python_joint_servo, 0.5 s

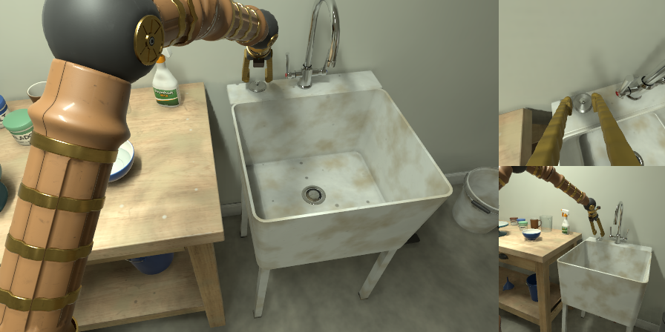R joints -13 42 79 26 29 138, 1143 332 922, 46 33 -82, 58 -81 0, 54. Camera 297 -242 1626, 53 38 -76, 58 -81 0
arm.servo_j([-0.228, 0.732, 1.376, 0.460, 0.508, 2.403])
arm.gripper.move(0.054)

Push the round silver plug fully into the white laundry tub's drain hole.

arm.servo_j([-0.228, 0.738, 1.375, 0.472, 0.501, 2.394])
arm.gripper.move(0.052)
